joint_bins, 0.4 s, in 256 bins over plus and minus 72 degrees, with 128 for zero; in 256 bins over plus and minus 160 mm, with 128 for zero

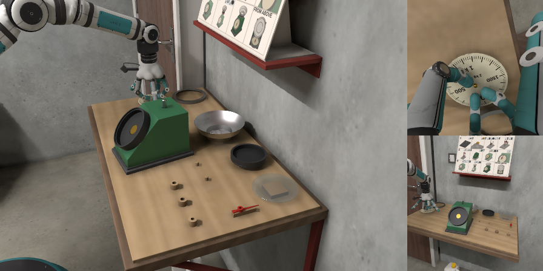R joints -9 50 64 0 66 9, 733 108 31, 0 0 -100, 100 0 0, 20, tips 0 -18 133, 112 -36 131, 11 15 133, -11 14 133, -113 -36 129. Torso joints 585. Base. Camera 205 -1087 604, 46 73 -50, 84 -54 -1

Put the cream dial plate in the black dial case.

128 128 129 128 127 128 25 128 131 128 128 128 128 126 125 129 130 126 129 128 128 128 128 128 128 128
